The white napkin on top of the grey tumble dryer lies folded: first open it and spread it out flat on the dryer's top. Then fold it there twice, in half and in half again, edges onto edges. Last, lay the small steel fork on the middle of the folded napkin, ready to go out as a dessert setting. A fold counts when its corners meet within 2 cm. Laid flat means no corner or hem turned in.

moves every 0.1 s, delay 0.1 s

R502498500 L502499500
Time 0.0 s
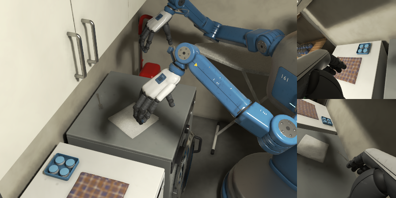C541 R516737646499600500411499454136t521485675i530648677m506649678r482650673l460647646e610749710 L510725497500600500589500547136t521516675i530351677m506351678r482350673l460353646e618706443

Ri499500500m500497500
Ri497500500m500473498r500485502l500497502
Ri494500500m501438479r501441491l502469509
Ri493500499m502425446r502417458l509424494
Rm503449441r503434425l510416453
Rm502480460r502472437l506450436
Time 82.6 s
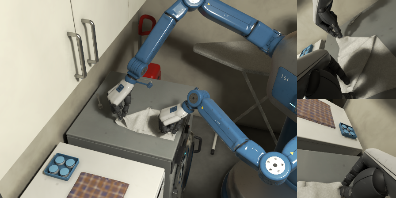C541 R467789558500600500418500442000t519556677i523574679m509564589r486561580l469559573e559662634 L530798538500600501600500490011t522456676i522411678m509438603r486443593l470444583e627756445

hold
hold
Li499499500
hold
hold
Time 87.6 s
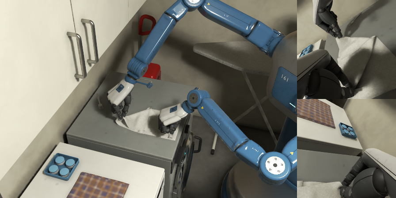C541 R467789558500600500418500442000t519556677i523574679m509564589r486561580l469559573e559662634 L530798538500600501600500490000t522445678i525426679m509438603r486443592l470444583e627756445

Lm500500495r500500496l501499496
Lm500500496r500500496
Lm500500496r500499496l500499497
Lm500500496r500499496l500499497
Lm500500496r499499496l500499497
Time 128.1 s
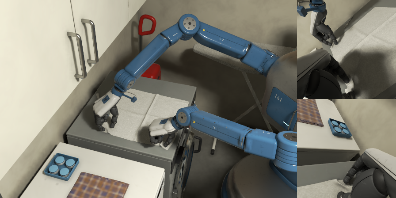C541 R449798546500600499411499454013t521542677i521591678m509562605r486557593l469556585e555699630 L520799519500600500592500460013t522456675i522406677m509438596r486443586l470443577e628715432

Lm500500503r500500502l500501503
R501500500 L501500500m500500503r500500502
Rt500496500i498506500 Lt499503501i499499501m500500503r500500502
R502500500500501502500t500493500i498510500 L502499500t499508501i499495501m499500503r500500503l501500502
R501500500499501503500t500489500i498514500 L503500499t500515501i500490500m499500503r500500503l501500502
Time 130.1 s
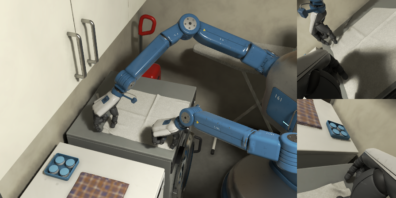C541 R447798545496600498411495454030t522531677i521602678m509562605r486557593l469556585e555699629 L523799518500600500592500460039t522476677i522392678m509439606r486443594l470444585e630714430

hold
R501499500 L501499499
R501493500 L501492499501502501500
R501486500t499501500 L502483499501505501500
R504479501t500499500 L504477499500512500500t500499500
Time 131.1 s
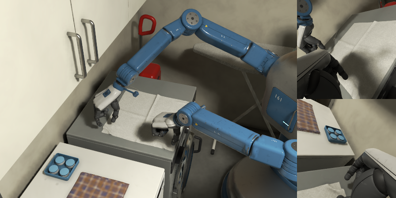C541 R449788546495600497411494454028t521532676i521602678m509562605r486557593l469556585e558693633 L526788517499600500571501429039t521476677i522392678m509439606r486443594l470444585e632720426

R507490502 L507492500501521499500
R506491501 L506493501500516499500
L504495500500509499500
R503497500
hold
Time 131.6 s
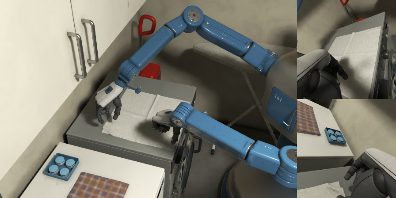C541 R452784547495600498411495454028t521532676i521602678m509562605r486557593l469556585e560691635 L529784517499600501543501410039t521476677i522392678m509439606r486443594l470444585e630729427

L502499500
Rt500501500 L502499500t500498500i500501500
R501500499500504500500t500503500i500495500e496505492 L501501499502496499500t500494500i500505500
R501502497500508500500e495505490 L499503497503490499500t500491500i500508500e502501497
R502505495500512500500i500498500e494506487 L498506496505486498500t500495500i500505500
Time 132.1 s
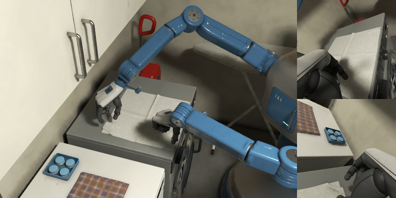C541 R452784547495600498411495455028t521533676i521602678m509562605r486557593l469556585e560690635 L529784517500600501544501410038t521474677i522393678m509439606r486443594l470444585e630729426

R502506495501514499500t501509498i501492498m500500497r500500498l501500497e494507484 L498506496506483497500t500495500i500505500
R502507495501516499500t500501500i499499500m500500501r500500501l501500500e492510482 L498509496507481496500t500499500i500502500
R502507494501518499500t500502500i500496500m501500500r500500499l501500500e491514483 L498509496507479496500t501490498i501510498m500500497r500500498l501500498
R502508494501518500500t499496501i499503501m500500502r500500501l500500501e490515481 L498510496507479496500t500498500i499502500m500499500r500499500l501500500
R502510495501517500500i500501500e491513477 L498510496506481495500t500495499i500505499m500499500r500500499l501500500
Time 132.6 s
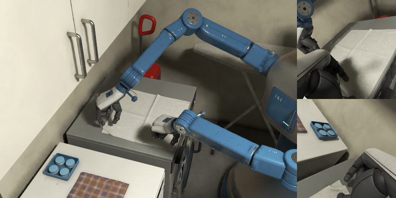C541 R452788545497600498402497479019t522539676i522596678m509562604r486557593l470556584e558693629 L527788516505599512569505428025t521466677i522401678m509439605r486443594l470444584e634728422

R502511496501514499500r500500501e491515480 L499512496505485496500t500503501i499497501m500500502r500500501l500500501
R502512496501511499500t500499500e490519484 L499513497504488497500i500499500m500500501
R501511498501507500500e491518488 L500512498503492498500
R501509499501504500500e493514490 L501510499502496499500t500501500
R502505500e495510492 L501505500
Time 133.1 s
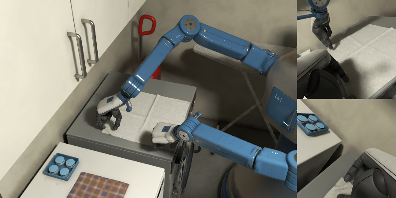C541 R452795543498600499400498506022t521536676i522597678m509562606r486557594l470556584e554699624 L526796515508597524588504453022t522464677i522403678m509438605r486443594l470444584e636727420

Re497507494 Li499500500
R502498500 L502499500500500500500
hold
hold
hold
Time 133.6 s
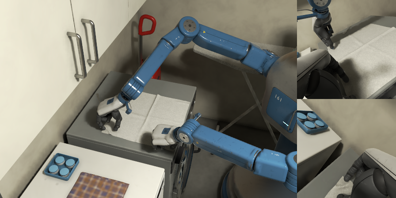C541 R452796543498600500400498508022t521536676i522597678m509562606r486557594l470556584e554700623 L526798515508597525589504454023t521464677i521403678m509438605r486443594l470444584e636728420

R502499498 L501500500499500499500
R502501496501501501500 L500502500498500495500
R503504495501501502500 L500503501498501494500
R502506497 L501505501
R502505499 L502505501
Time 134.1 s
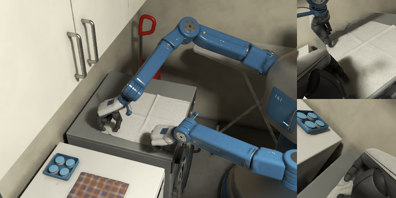C541 R452797542498600501400498509022t521536676i522597678m509562606r486557594l470556584e554700622 L526798515513596523589499454023t521464677i521403678m509438605r486443594l470444584e633728422

R502503500 L502504500
R501502500
Rt501499501 L501503500
Li500499500
L502502500t500496499i500503500m500500498r500500499l500500499
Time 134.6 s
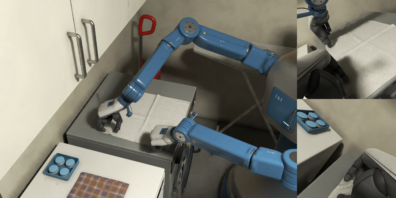C541 R452798541497600501400497508022t521536676i522597678m509562606r486557594l470556584e553701621 L525799515514596522588498453023t522464677i521403678m509438605r486443594l470444584e633728423

Lt500492499i501505499m500501495r500500496l501500496
Li501506499
Lt500503501i500498501m500500503r500500502l500500502
R502502500t502500500 Lt499506501i499495501m500500503r500500503l500500503
Lt499508501m500499503
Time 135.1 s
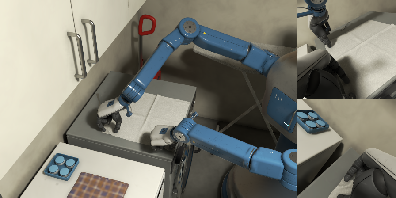C541 R452798541497600501400497508022t521536677i522597678m509562606r486557594l470556584e553701621 L526799515514596522588498453014t522459676i522407677m509439602r486443591l470444582e633728423

Rt501501500 Lt499503501i499497501r500500501
R501501500500500499500t501504500i500496500 Lt499496501i499503501
R501501500500500498500i500493500 Lt500495500i500506500
R500501500500500498500t500505500i499496500 L501502499t500493500i500505500
Rt500504500i500495500 Lt500493500i500506500
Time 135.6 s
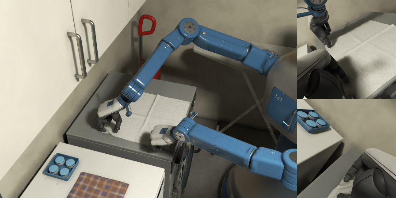C541 R452798541499600500400499508018t521539677i522594678m509562605r486557594l470556584e553701621 L526799515514596522588498453017t521461677i522407678m509438605r486443594l470444584e633728423

Rt500504500i500495500 Li500505500
Rt500504500i500495500 L501501499t500491497i501508498r500500499
Rt500503499i500495499 Lt500487496i502513496m500501495r500500496l501500496
Rt501512497i502486496m500500497r500500497l501500498 Lt500491498i501508498
Rt502519494i504479493m500499495r500500496l501501496 Lt500494499i501505499m500500495r500500496l501499496
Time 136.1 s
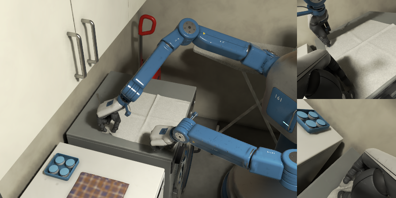C541 R452798541499600500400499508009t522545676i522589678m509562605r486557594l470556584e553701621 L525799515514596522588498453000t522449675i523419676m509438604r486443592l470444583e633729423

Rt501514496i502485495r500500496 L502499500m500500495r500500496l501499496
Rt500505499i500496499m500500495r500500496l501501496 Lt499500500i500499500r500500496
Rt500502500i500499500m500500495r500500496l501501497 Lt499505502i499496502m500500496r499499496l500499497
Rt500500501i500501501m500500496r500501496l500501497e495513500 Lm500499497
Rt499498501i499502501m500500496r500501496l500501497 Lm500499499r499498499
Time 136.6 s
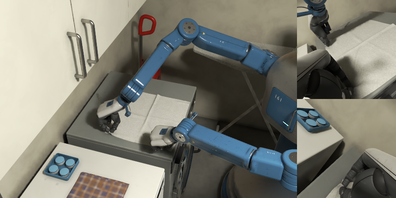C541 R452799541500600500400500508000t522555674i524576675m509561599r486557588l470557579e553701621 L525800515514596522588498453000t522444674i524422676m509439596r487443586l470443577e633729423

Rm500500496r500501496l500501497 Lt500501500m500500502r500498501l500501502
Ri499502501m500501496r500501497l500501497 Lm499500503r500499502
Rm500501499r499502499l501500500 Lm499500504r500500503l501501503
Rt500506498i501494498m500501501r499501501 Lt501495499i501506498
Rt502516495i503485495 Lt501487496i502513495m500500499r500500499l501500500
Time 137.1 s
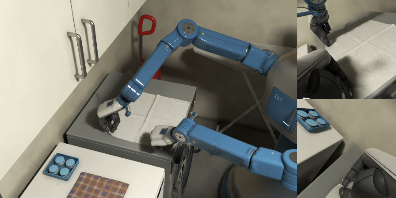C541 R452798541500600500400500508000t522554675i523577676m509562593r486559582l469559574e552703622 L525799515514596522588498453000t522447675i523419677m509438597r486442586l469443578e633728423

Rt502520492i503481492m500501499r500501499l500500499 Lt502479493i503521492m500500496r500499497l500499497
Ri503481492m500501497r500501497l500500498 Lm500500496r500499496
Rt502521492m500501497l500501498 Lt501491497i502509497m500500496r500499496l500499497
Rm500500497r500501498l500501498 Lt500496499i501505499m500500496r499499496l500499497
Lt500495499m500500496r499499496l500499497
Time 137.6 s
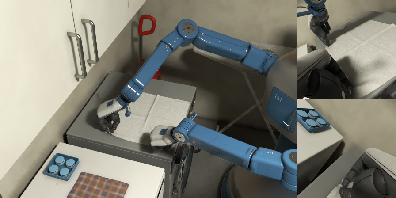C541 R452799541500600500400500508000t522556674i524575676m509564591r486560581l469559574e552703622 L525800515514596522588498453000t522441674i524425676m509438594r486441583l469442576e633728423

Ri503481492r500501499 Lm500499497l500499498
Lt501494498i501507497m500498498r500498498
Lt501493498i501508497m500499498
Lt501492497
R502498500 L502498500i501509497
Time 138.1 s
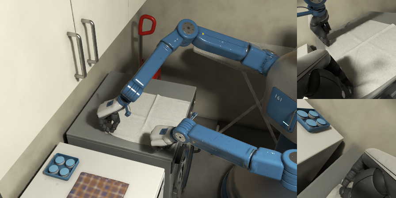C541 R452799541500600500400500508000t522556674i524575676m509564589r486561580l469560572e552703622 L525799515514596522588498453000t522441675i524425676m509436590r486439580l469441573e633728423

R502496501 L502496501t501491497
R502493502499501500500 L502493502499500501500t500493498i501508497
R502491502498501501500 L502491503499500502500
R503489502 L502489503499499502500
R503488503499501500500 L502488503499499502500t501490497i502510497
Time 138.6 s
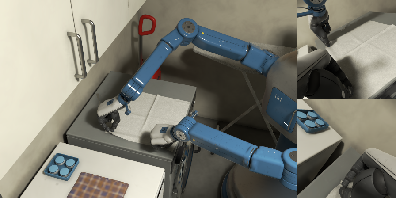C541 R452797542500600499400500509000t522556674i524575676m509564589r486561580l469560572e553702624 L526798516513597522588499453000t522442675i524425677m509436589r486439579l469441573e633727423

R504487503498501500500 L502487503499500502500t500504502i499495502m500502508r500503507l501502505
R503491502 L502491502t500501502i500499502m500502517r500504515l502504512
Lt500498501i500502501l501503511
Lt500495500i501506500
Lt500494500i501507499r500500501
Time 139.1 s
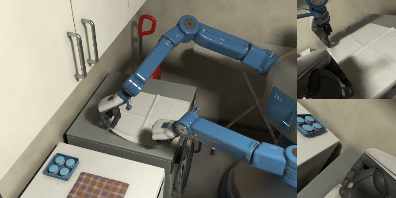C541 R453792543499600497401499510000t522556674i524575676m509564589r486561580l469560572e554700627 L526793517511597520589500454000t521443677i523423679m509439602r486443591l470445582e634724423

Lt500497499i500504499
Lt500498499i500502499
hold
hold
Lt500497499i500499500
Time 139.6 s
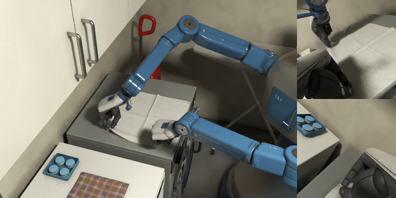C541 R453793543499600497401500510000t522556674i524575676m509564589r486561580l469560572e554700627 L526793517511597520589500454000t521444678i524427678m509438606r486443594l469445585e634724423

hold
hold
hold
hold
Li500498501
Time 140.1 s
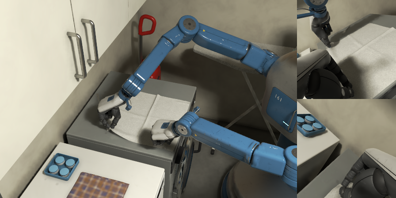C541 R453793543499600497401500510000t522556674i524575676m509564589r486561580l469560572e554700627 L526793517511597520589500454000t521445678i524428678m509438606r486443594l469445585e634724423

L501498500498500501500t500499499i499494501
L501498500495500502500t500510500i498485502
L500498501493500503500t500522499i498477501
L499499501491501504500t500524500i498472500
L499501501491501504500t500515499
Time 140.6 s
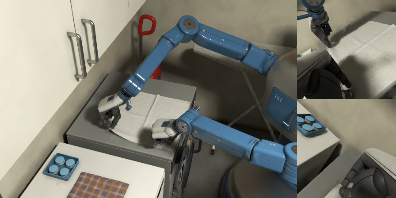C541 R453793543499600497401500510000t522556674i524575676m509564589r486561580l469560572e554700627 L525793517509598516589499454000t521450678i523421680m509438606r486443594l469445585e633720425

L499503502491500504500i499491498
L500506501493500503500
L501505501495500502500
L501504500497500501500
L501501500
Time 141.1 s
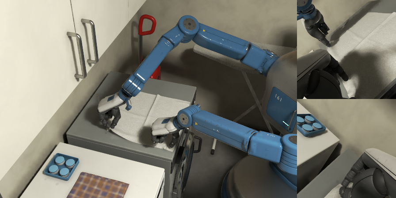C541 R453793543499600497401500510000t522556674i524575676m509564589r486561580l469560572e554700627 L524796517503600501589498454031t521470676i521397678m509438606r486443594l469445585e631715429

hold
hold
Lt500499500
hold
hold
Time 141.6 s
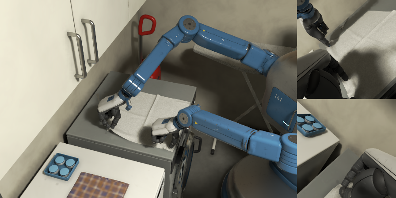C541 R453793543499600497401500510000t522556674i524575676m509564589r486561580l469560572e554700627 L524796517502600500589498454031t521470676i521397678m509438606r486443594l469445585e631714429

L502503500
L502507500e495505504
L502506500
hold
R502498500
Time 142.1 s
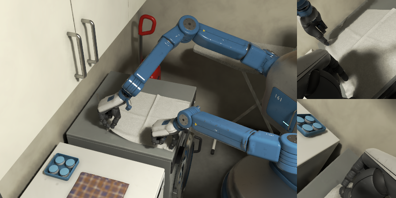C541 R453793543499600497401500510000t522556674i524575676m509564589r486561580l469560572e554700627 L524799517503600500588498453030t521469676i521397678m509438606r486443594l469445585e630715430

hold
Li500501500
L501499499
L501500499
L501501500
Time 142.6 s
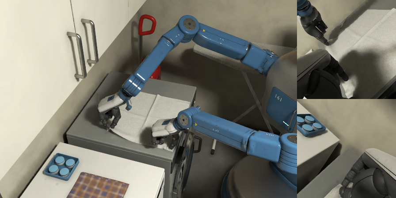C541 R453793543499600497401500510000t522556674i524575676m509564589r486561580l469560572e554700627 L524799517502600500589498454030t521469676i521398678m509438606r486443594l469445585e630715430

L502502500
L502502500499500500500
hold
hold
Li500499500
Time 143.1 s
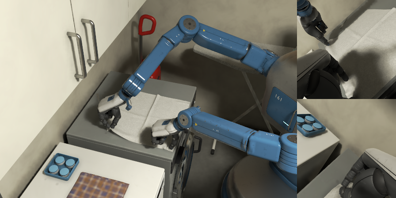C541 R453793543499600497401500510000t522556674i524575676m509564589r486561580l469560572e554700627 L524799517502600499589498454030t521469676i521398678m509438606r486443594l469445585e630715430

hold
hold
hold
L502501499501500501500
L503502499501500502500i499499501
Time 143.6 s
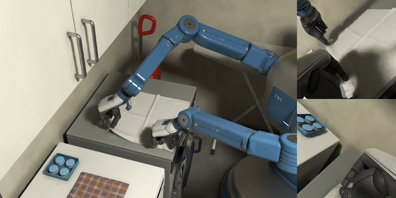C541 R453793543499600497401500510000t522556674i524575676m509564589r486561580l469560572e554700627 L524799517502600499589498454030t521469676i522398678m509438606r486443594l469445585e630715430

L503502499501500502500
hold
L502502500i500501500
hold
Lt500501500
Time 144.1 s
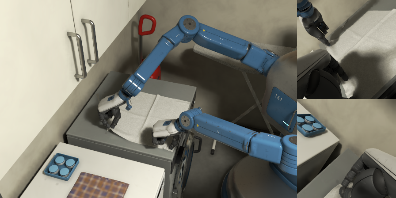C541 R453792543499600497401499510000t522556674i524575676m509564589r486561580l469560572e554700627 L524799517499600501589501454030t521468676i521397679m509438606r486443594l469445585e631715428

Li500501499
Lt500502501
hold
hold
hold
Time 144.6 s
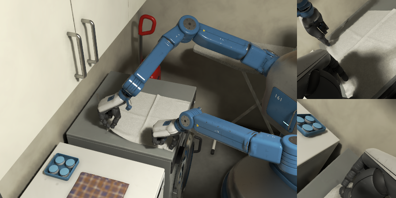C541 R453793543499600497401500510000t522556674i524575676m509564589r486561580l469560572e554700627 L524799516500600501589501454029t521468677i521398678m509438606r486443594l469445585e631715428

Lt500499500
L502502500500500500500t500495500i500504500
L501501500500500499500t500492500i500507500
L501501501t500489500i500510500
Lt500495500i500511501
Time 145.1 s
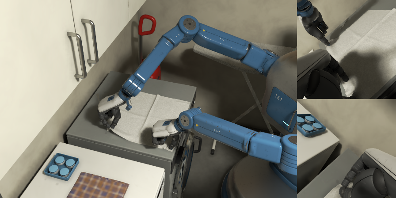C541 R453793543499600497401499510000t522556674i524575676m509564589r486561580l469560572e554700627 L524799516501600500589499454024t521465677i521401678m509438606r486443594l469445585e631715429

L502502500t500495500i500504500
Lt500496500i500504500
Lt501491498i502510497m500500498r500500499l501500499
L502502500t502483495i503518495m500501495r500500496l501499496
Lt502483495i503517495r500500496
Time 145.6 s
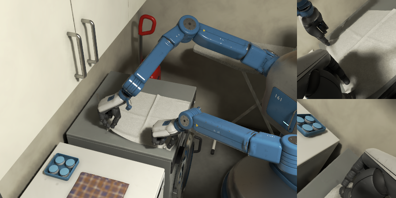C541 R453792543499600497401499510000t522556674i524575676m509564589r486561580l469560572e554700627 L524799517501600501589500454009t521456677i522413678m509438605r486443594l470445585e631715429

Lt501492498i501507498m500500495r500500496l501499496
Lt499499500i499500500m500500495r500500496l501499496
Lt499502501i499498501r500500496
Lt499503501i499497501m500500496r500499496l500499497
Lt499505502i499496502m500500496r500499496l500499497
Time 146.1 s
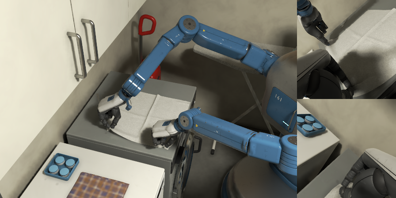C541 R453793543499600497401500510000t522556674i524575676m509564589r486561580l469560572e554700627 L524800517501600501589500454000t522445674i524423675m509439597r486443587l470443578e631715429

Lm500499497r500499498
Lm500499500r499499500l500501500
Lm500500502r499499502l500501502
Lt500499500i500501500m500500504r500500503l500501503
Lt501491497i502509497r500500502
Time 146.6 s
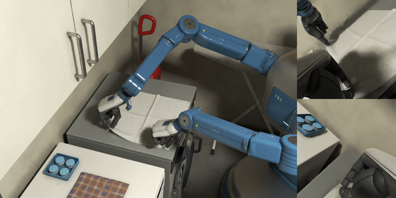C541 R453793543499600497401500510000t522556674i524575676m509564589r486561580l469560572e554700627 L524799517501600501589500454000t522448675i523420677m509438594r486441584l469443576e631715429

Lt502482494i503518494m500500499r500499499l501500499
Lt502479492i503520492m500500496r500499496l501499497
Li503519492m500500496l501499497
Lt502479492m500500496r500499496l500499497
Li503519492m500499496l500499498
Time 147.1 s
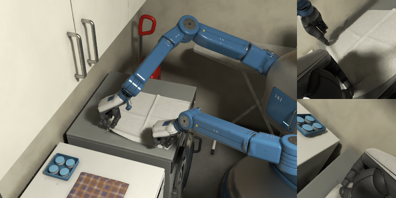C541 R453793543499600497401500510000t522556674i524575676m509564589r486561580l469560572e554700627 L524800517501600501589500454000t522445675i524425676m510438594r486441583l470442575e631715429

Lr499499497l500499498
Lt502479492i504520492r499498498l500499499
Lt502478492
hold
L502499500i502521491m500499499
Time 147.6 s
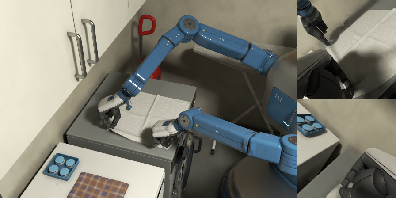C541 R453793543499600497401500510000t522556674i524575676m509564589r486561580l469560572e554700627 L524800517501600501589500454000t523445675i525425676m510437590r485439580l469441572e631715429

L502496501t501477492
L502492501499500501500
L502488502
L503486504499500501500t502476491i504522491
L503487504
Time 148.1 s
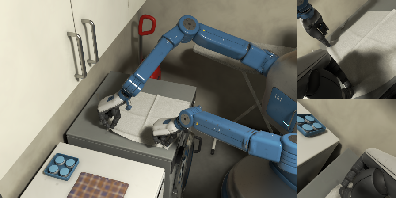C541 R453793543499600497401500510000t522556674i524575676m509564589r486561580l469560572e554700627 L524797517500600500589500454000t522444675i523424677m510436589r485439580l469441572e631714429

L503488504498500500500i504523490
L502491503
L502495502
hold
hold
